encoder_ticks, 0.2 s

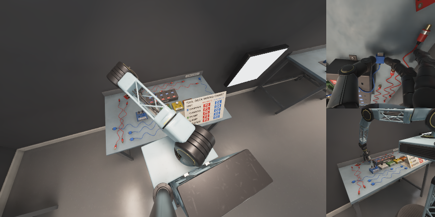R joints -26 75 -26 72 18 41 7, 840 89 890, 0 -24 -97, 100 -5 1, 21, tips 0 -24 176, 30 96 175, 0 20 178, -30 95 176. Torso joints 749. Camera 4 176 1885, 49 -21 -85, -40 -92 0
1753,2900,1757,2867,2252,2513,2123,21,0,-24,176,30,96,175,0,20,178,-30,95,176,749

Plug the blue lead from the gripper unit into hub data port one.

1729,2887,1751,2868,2253,2533,2151,6,0,-18,174,30,95,176,0,10,175,-30,95,176,749
